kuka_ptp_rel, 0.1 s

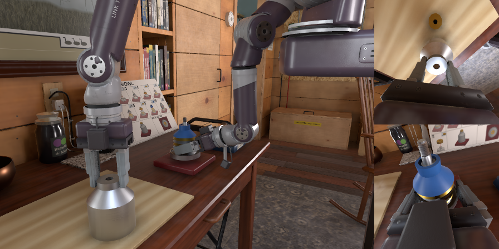R joints -51 79 41 65 50 -71 4, 449 38 827, 93 0 -37, 0 -100 0, 94. L joints 35 50 35 75 0 20 82, 393 427 876, 0 0 -100, -89 -46 0, 48. Torso joints 835. Base. Camera 12 752 1103, 50 -83 -23, -86 -52 -1

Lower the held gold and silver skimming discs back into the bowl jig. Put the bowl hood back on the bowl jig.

R: GRIP(94.0)
L: GRIP(37.3)
